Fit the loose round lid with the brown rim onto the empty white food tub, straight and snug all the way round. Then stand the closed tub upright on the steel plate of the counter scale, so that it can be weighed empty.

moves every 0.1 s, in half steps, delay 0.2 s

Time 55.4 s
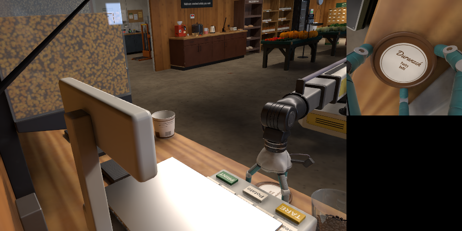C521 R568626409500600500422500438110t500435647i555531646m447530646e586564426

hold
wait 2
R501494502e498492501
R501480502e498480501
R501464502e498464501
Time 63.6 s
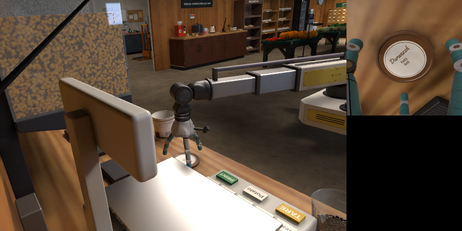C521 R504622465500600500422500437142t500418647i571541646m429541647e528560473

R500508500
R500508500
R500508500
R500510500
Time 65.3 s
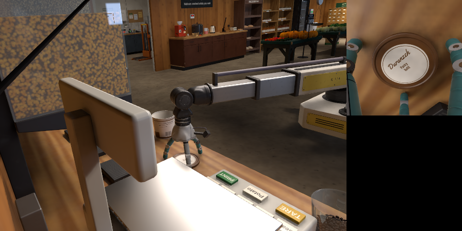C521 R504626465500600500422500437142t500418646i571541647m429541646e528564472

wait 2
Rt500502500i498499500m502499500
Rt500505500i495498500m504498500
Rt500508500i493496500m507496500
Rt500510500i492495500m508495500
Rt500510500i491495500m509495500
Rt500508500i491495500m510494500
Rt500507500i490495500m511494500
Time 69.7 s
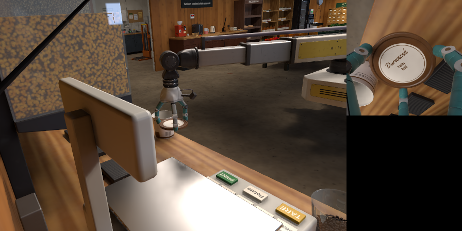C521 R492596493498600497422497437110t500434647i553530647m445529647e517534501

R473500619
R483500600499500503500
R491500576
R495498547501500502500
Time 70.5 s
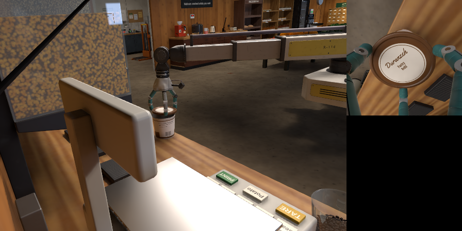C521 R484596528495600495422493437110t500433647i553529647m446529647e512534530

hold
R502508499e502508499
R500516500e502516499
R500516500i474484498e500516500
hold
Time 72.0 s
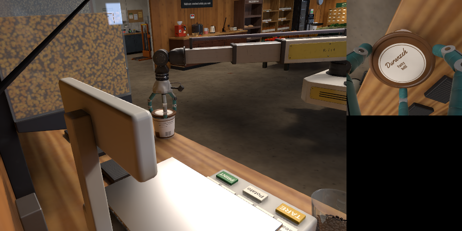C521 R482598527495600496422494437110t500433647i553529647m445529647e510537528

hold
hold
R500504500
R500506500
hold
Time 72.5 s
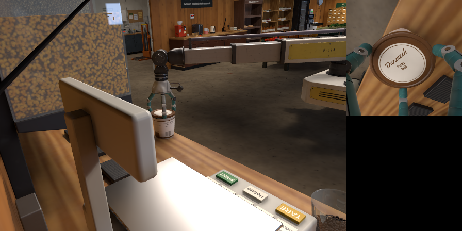C521 R482599527495600496422494437110t500433647i553529647m445529647e510537528

hold
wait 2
R499500498502500499500
R496500498506500494500
R496500498506500494500t499523501i474483498
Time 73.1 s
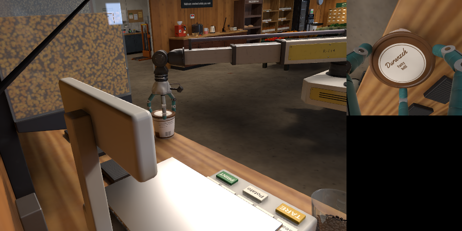C521 R482599527495600496422494437110t500433647i553529647m445529647e510538528

hold
hold
hold
hold
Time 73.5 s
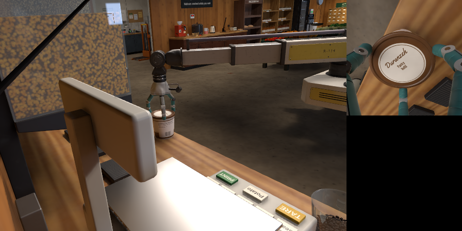C521 R482599526498600499422498437110t500433647i553528647m445529647e508538526

R500500500
R500502500
R500504500
R500506500
R500506500
R500508500
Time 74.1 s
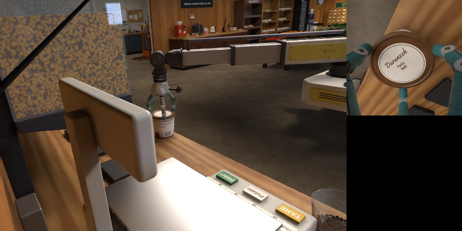C521 R482600526498600499422498437110t500433647i553528647m445529647e508538526

R500510500
R500510500
Rt500522501i471486497m531485497
R498500501
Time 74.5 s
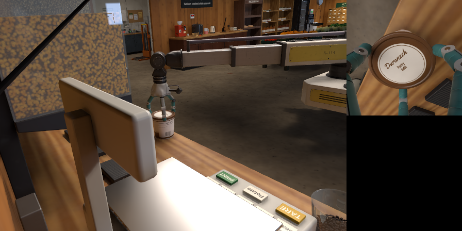C521 R482601526498600499422498437110t500433647i553528647m445529646e507540526

hold
R498500501500500500500
hold
hold
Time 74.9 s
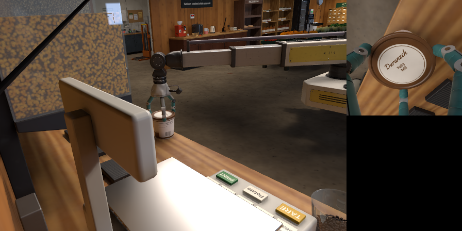C521 R482601526499600499422498437110t500433647i553529647m446530647e507540526

hold
R498494501e501492502
R498480501e501480502
R498466501e500464500
R502452499e500458500
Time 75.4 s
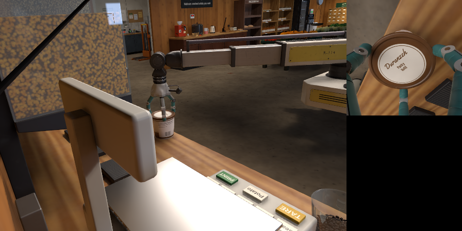C521 R481600526499600499422498437110t500433647i553529647m446530647e507538526

R502442499e500454500
R500442500e500454500
R500442500e500454500
R500440500e500456500
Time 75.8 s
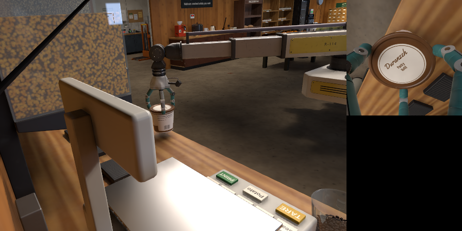C521 R481590526498600499422498437110t500433647i553529647m446530647e507529526

R500440500e500456500
R500442500e500456500
R500440500e500456500
R500440500e500456500
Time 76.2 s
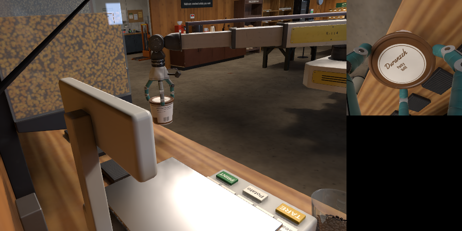C521 R481580526498600499422498437110t500433647i553529647m446530647e507518526

R500440500e500456500
R501444502e500456500
R501452502e500456500
R500466500e500466500
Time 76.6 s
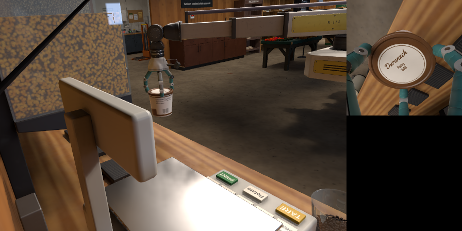C521 R481570526498600499422498437110t500433647i553529647m446530647e507509526

hold
R500500500
hold
hold
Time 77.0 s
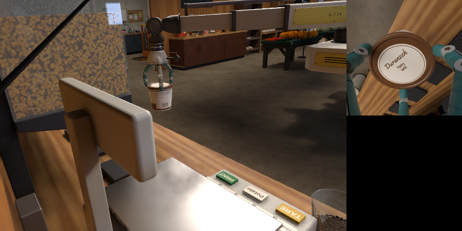C521 R481566526498600499422498437110t500433647i553529647m446530647e507504526

hold
R510500479
R519498453
R531498427
R536500409
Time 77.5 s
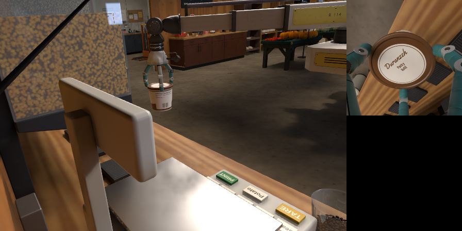C521 R483566524498600499422498437110t500433647i553529647m446530647e509504522

R539500400
R537500396
R534500396
R532500397
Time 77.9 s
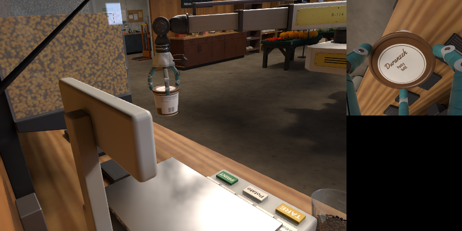C521 R490566504498600499422498437110t500433647i553529647m446530647e517504504

R531500395
R533500394
R528500395
R524500395m530483497
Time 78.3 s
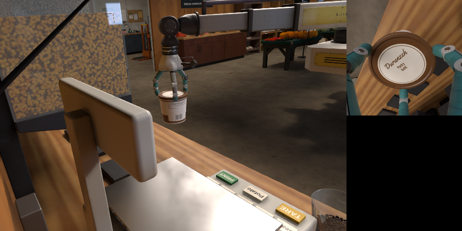C521 R497566482498600499422498437110t500433647i553529647m446530647e524504485

R521498395
R521498395
R518500394
R514500392
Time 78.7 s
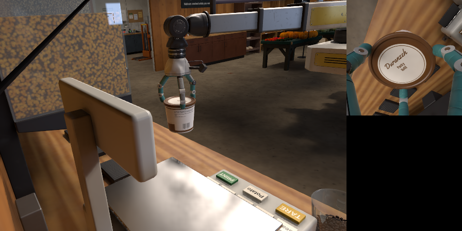C521 R503566460498600499422498437110t500433647i553529647m446529647e528504465

R513500393
R511500394
R508500393
R504500391
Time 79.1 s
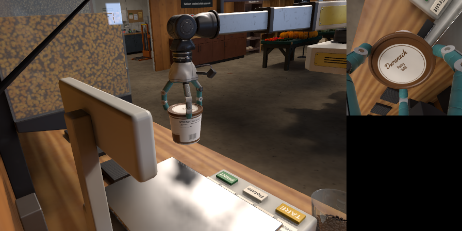C521 R506566437498600499422498437110t500433647i553529647m446529647e530504445

R498498393
R494498393
R490500391
R491500389
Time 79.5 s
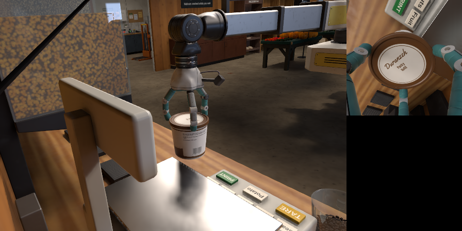C521 R507566414498600499422498437110t500433647i553529647m446529647e529504424

R488500392
R486500396
R482500397
R479500396
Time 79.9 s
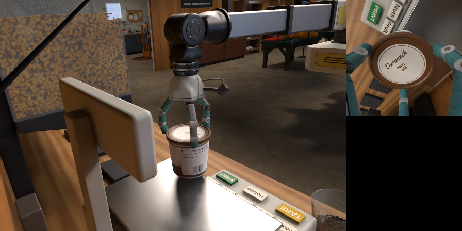C521 R505566391498600499422498437110t500433647i553529647m446529647e526504403

R479498415
R484498441
R491498472
R496500491
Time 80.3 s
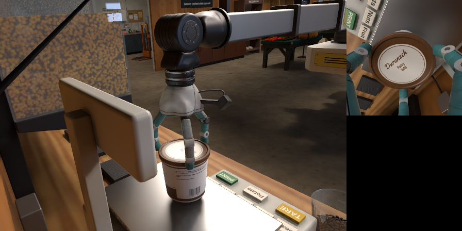C521 R501566371499600499422498437110t500433647i553529647m446529647e521504386

R500500500
hold
hold
hold
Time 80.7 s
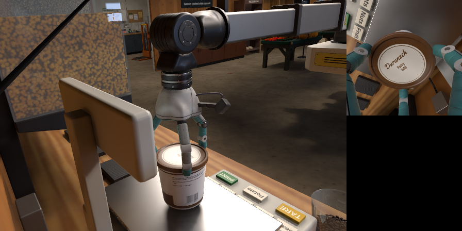C521 R500566369498600499422498437110t500433647i553529647m446529647e521504385

R500502500
R500504500
R500506500
R500506500
R501506502
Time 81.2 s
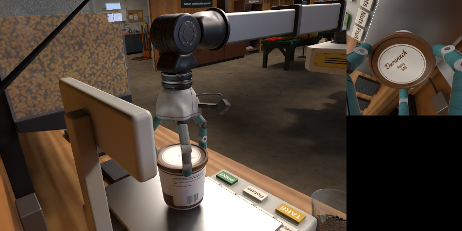C521 R500566369498600499422498437110t500433647i553529647m446529647e521505385

R501506502
R500508500
R500510500
R500510500
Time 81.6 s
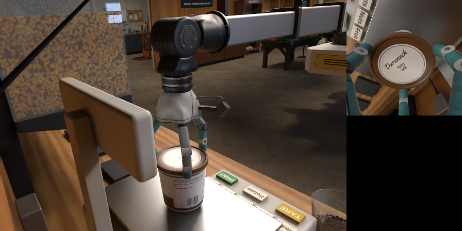C521 R500568369498600499422498437110t500433647i553529647m446529647e521507385

R501510502
R500508500
R500508500
R500498500e500498500
